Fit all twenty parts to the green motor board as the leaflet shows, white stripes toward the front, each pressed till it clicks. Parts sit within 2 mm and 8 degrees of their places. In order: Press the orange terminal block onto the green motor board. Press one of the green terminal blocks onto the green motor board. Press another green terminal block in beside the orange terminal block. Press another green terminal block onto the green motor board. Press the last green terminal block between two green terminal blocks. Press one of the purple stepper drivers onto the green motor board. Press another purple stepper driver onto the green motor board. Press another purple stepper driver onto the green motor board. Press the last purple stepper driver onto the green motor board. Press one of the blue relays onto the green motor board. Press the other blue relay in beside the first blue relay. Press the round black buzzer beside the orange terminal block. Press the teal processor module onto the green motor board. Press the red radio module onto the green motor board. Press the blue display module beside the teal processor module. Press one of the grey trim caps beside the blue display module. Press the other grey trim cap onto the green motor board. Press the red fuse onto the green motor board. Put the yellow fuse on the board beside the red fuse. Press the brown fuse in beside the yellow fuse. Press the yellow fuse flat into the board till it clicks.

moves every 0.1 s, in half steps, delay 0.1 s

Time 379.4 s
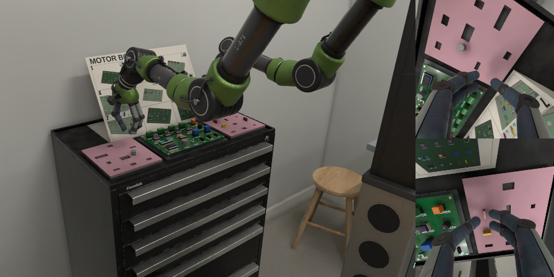C525 R510635592503600502579496561014t500484645i512515647m488515647e583581539 L437631541504600497412505548019t500519645i512482646m488482646e506577466

L474528498
L493522498
hold
hold
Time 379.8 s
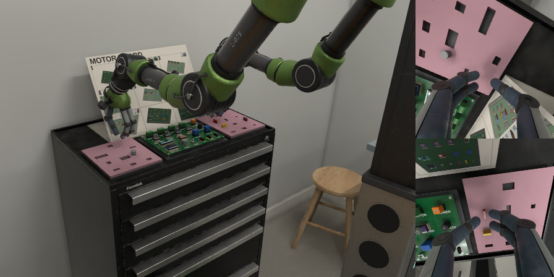C525 R510635592503600502579496561014t500484645i512515647m488515647e583581539 L432635541504600497414505551019t500519645i512482646m488482646e502574468

hold
hold
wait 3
L501484497
L502472495
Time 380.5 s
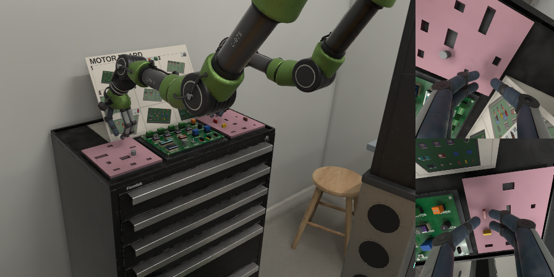C525 R510635592503600502579496561014t500484645i512515647m488515647e583581539 L432636541503600497414504551019t500519645i512482646m488482646e502574468

L511464483
L524468466
L542476439
L558488416
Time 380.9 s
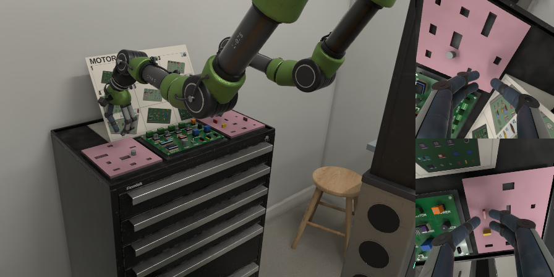C525 R510635592503600502579496561014t500484645i512515647m488515647e583581539 L433631539503600498414504551019t500519645i512482646m488482646e504576466

L562502411
L557516419
L540528444
L523534469
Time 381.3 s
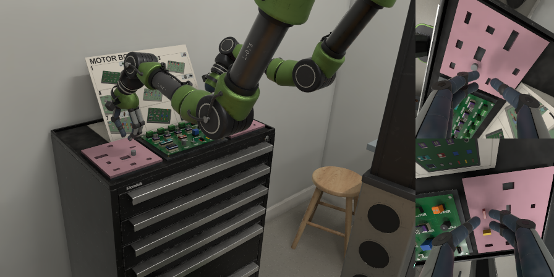C525 R510635592503600502579497561014t500484645i512515647m488515647e583581539 L442631527503600498414504551019t500519645i512482646m488482646e513584454

L511526488500500500500
hold
hold
hold
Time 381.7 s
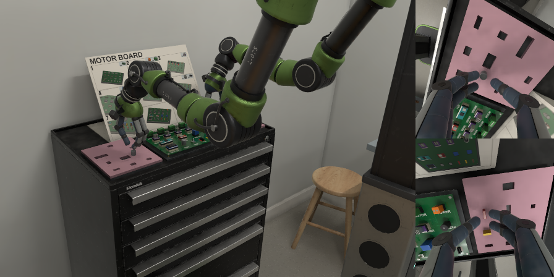C525 R510636592503600502579496561014t500484645i512515647m488515647e582581539 L444635523503600498414504551019t500519645i512482646m488482646e516586451

hold
hold
hold
hold
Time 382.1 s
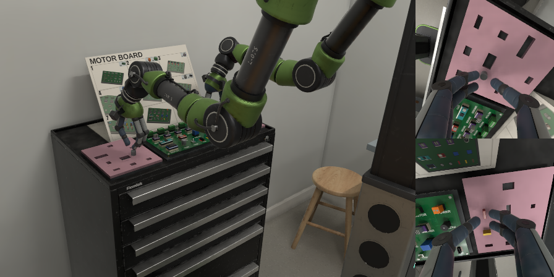C525 R510635592503600502579496561014t500484645i512515647m488515647e583581539 L444635523503600498414504551019t500519645i512482646m488482646e516586451

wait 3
L502506499
L502514499
L500522500
L500524500
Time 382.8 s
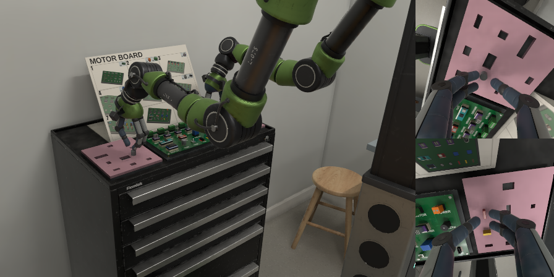C525 R510635592503600502579496561014t500484645i512515647m488515647e583581539 L444636523503600498414504551019t500519645i512482646m488482646e516586451

L499522498
L501518497t500496500i500504500m500503500
L501514497t500495500i500505500m500504500
L501510497t500495500m500504500
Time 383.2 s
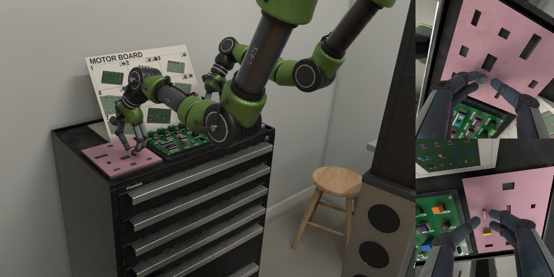C525 R510635592503600502579496561014t500484645i512515647m488515647e583581539 L444640523503600498414504551018t500518645i512483646m488483646e516586451

Lt500495500i500505500m500504500
L502502499t500495500i500505500m500504500
Lt500497500i500505500m500504500
Lt500497499i500502499m500502499
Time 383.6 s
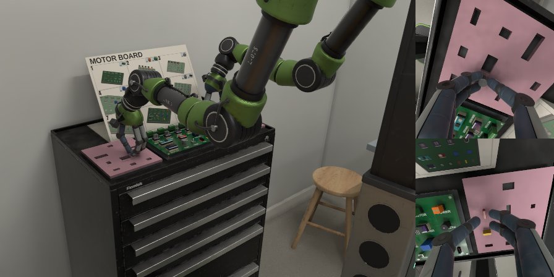C525 R510635592503600502579496561014t500484645i512515647m488515647e583581539 L444642523503600498414504550008t500512646i512488647m488487647e516586451

Lt500492496i500506497m500505497
Lt500487493i500509495m500509496
Lt500487493i500510495m500510496
hold
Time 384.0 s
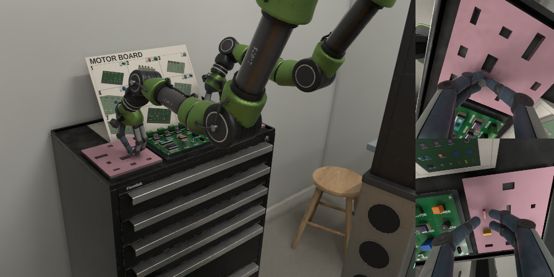C525 R510635592503600502579496561014t500484645i512515647m488515647e582581539 L444642523503600498414504551004t500510644i512490646m488487646e516586451

L501496497t500489495m500511496
L501488497
L504476499t500490496
L511456502
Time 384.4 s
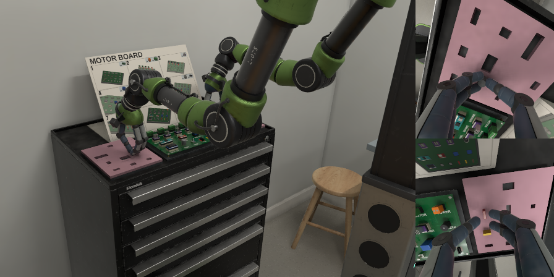C525 R510635592503600502579496561014t500484645i512515647m488515647e583581539 L444641523503600498414504551004t500510644i512490646m488487646e516586451

L527440512
L563440529
L599450546
L634468563
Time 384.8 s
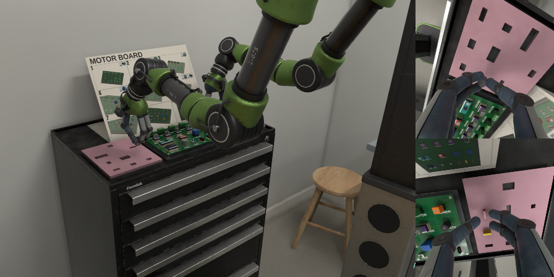C525 R510635592503600502579496561014t500484645i512515647m488515647e583581539 L450633526503600498414503551004t500510644i512490646m488488646e517586451

L655482573
L662492577
L657500575
L636512563
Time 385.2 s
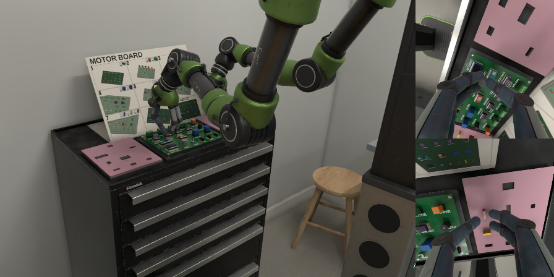C525 R510635592503600502579496561014t500484645i512515647m488515647e582581539 L473630537503600498414503551004t500510644i512490646m488488646e524587452

L608522549
L570530531
L537532515
L515524506
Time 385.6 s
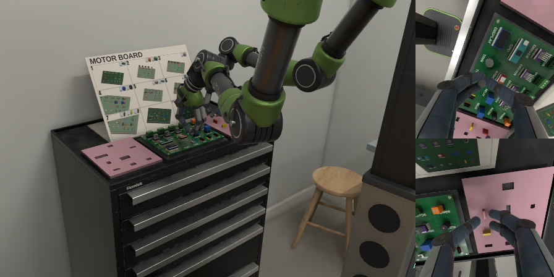C525 R510635592503600502579497561014t500484645i512515647m488515647e582581539 L490634545503600498414504550004t500510644i512490646m488488646e529587455

hold
hold
L501500497
L501500497
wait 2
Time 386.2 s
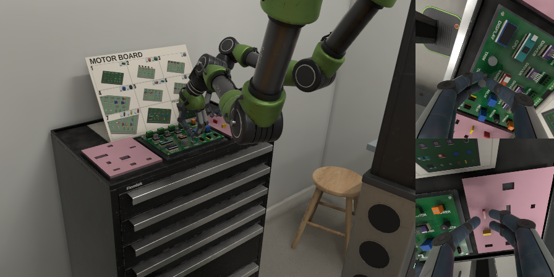C525 R510635592503600502579497561014t500484645i512515647m488515647e582581539 L490636546503600498414504551004t500510644i512490646m488488646e529587455

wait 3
R501506497500496500500 L499500496499500492500
R501514497500494500500 L497502497499500485500
R501520497500494500500
R501522497 L497502499499500492500
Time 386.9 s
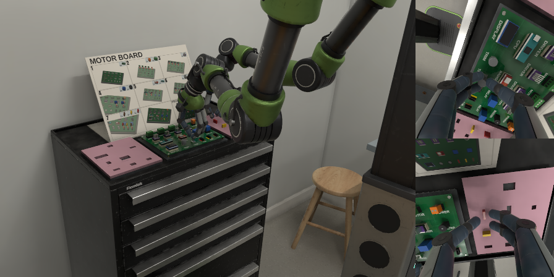C525 R510637592503600502578497563014t500484645i512515647m488515647e582580539 L490636545507600497414508551004t500510644i512490646m488488646e528586456

R501522497 L499502498
R501518497t500504500i500495500m500496500 L501504497i500509497m500512495
R501514497t500505500m500495500 L501510497
R501510497t500505500i500494500m500495500 L501516497
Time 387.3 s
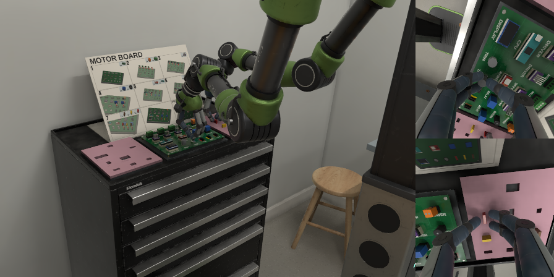C525 R510640592503600502577497563011t500486645i512513647m488513647e582580539 L490637546510599497414510550004t500510644i512490646m488488646e528586456

Rt500505500i500494500m500495500 L501522497
Rt500505500i500494500m500495500 L501522497
Rt500501500i500499500m500499500 L501516497
Rt500505497i500495497m500496497
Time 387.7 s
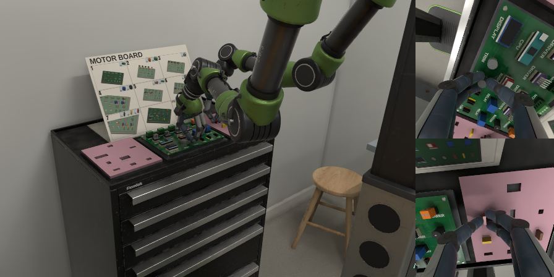C525 R510641592503600502577497563003t500490646i512509648m488509647e582580539 L490640546510599497414510550003t500510644i512491646m488488646e528586456

Rt500510494i500491495m500492495
Rt500514493i500489495m500489495
Rt500513494
hold
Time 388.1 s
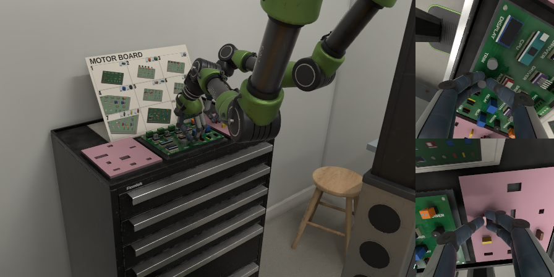C525 R510642592503600502577497563000t500491645i512508647m488508646e582580539 L490640546510599497414510550003t500510644i512491645m488488646e528586456

hold
Rt500511495m500491496 L501504497t500495498i500503499m500506498
Ri500491496 L501498497t500501500i500501500m500501500
Rt500510496m500492497 L501490497t500502500i500499500m500499500
L501478497500498500500t500502500i500498500m500498500
L499462498503492501500
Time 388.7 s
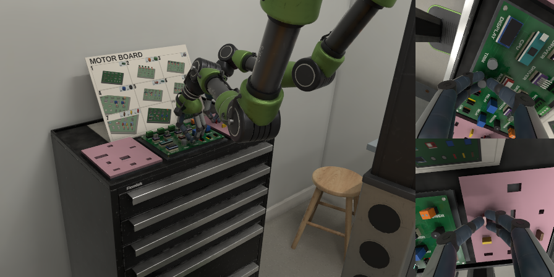C525 R510642592503600502577497563001t500491645i512508647m488508646e582580540 L490640546510599497414510550006t500512644i512490646m488487646e528586456

L499446496505480502500t500499500i500500499m500500499
Rt500509496i500492496 L494446494510458503500t500500499
L490456491513432502500t500502500i500498500m500501500
L483472489518408502500t500503501i500497501m500500501
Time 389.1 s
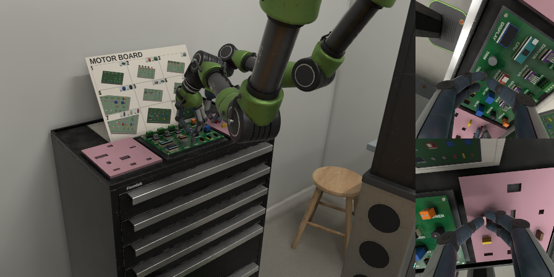C525 R510642592503600502577497563001t500491645i512508646m488509646e582580539 L489632545509600501408508539007t500512644i512489645m488486645e528586456

Ri500492497 L482484489522390501500t500503501i500496501m500499501
L479492488525380500500t500502501
L479496488528376496500
L477498489533374493500
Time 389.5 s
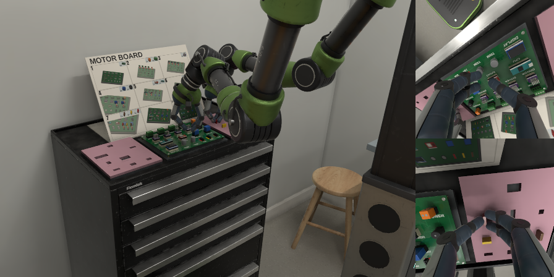C525 R510642592503600502577497563001t500491645i512509646m488508646e582580539 L487630545505599515401507491012t500515645i512486646m488486646e528586456

L477498489537374489500
L477498489540376486500
R501498497 L479498488540376482500
L480500490540378475500
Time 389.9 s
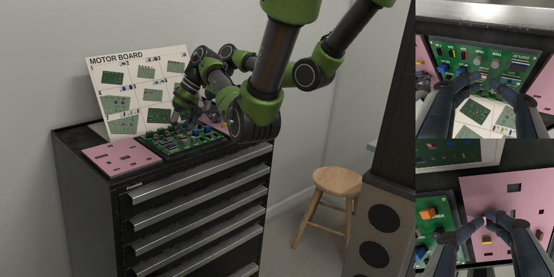C525 R510642592503600502577497563001t500491645i512509647m488508646e582580539 L483629544493594534429519432013t500515645i512485646m488486646e528586456

L478500491541380471500
L478500491541382465500
R501496497 L478498491539382461500
R501490497 L478498491535384456500
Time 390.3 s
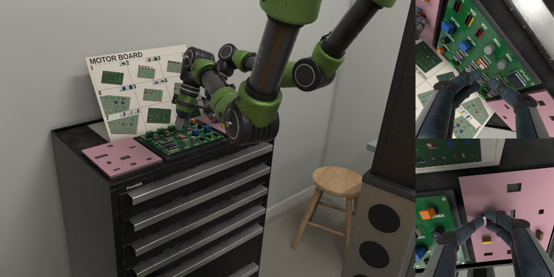C525 R510642592503600502577497563001t500491645i512509647m488508646e582580539 L480629543480587546488544411013t500515645i512485646m488486646e526587454

R499480498 L478498493532384451500
R499462492 L478498491523386445500
R495446480 L478496491518386441500
R487440450500498500500 L478494491509386440500
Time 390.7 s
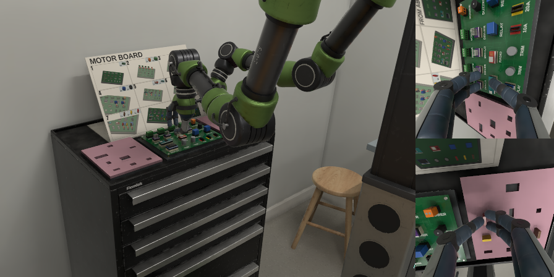C525 R510638592503600502577497563001t500491645i512509647m488508646e582581539 L475629542472585544559552438013t500515645i512485646m488486646e522586454

R477446417 L480494490502386438500
R469462381 L480494490496384440500
R463478356 L478494491492382441500
R459492347 L478494491490380446500
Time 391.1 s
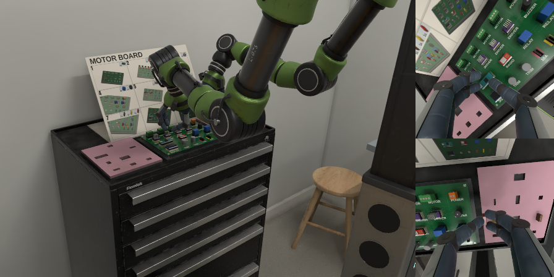C525 R506630579503600502577496564001t500491645i512509647m488508646e584584531 L472629541477593529596527490013t500515645i512485646m488485646e516584456

R461502351 L478494493487380451500
R467516374 L480496492485380457500
R476526400 L479496495485382463500
R487534437 L482498496486392471500
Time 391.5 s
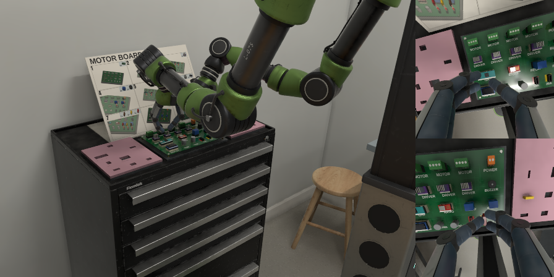C525 R500631557503600502577496564001t500491645i512508647m488508646e586586522 L468628540490599511586503551013t500515645i512485646m488485646e512583458

R495534466 L484498497488406479500
R500526487 L490498497491428486500
R501514496 L494498496495450491500
L497498497499470496500
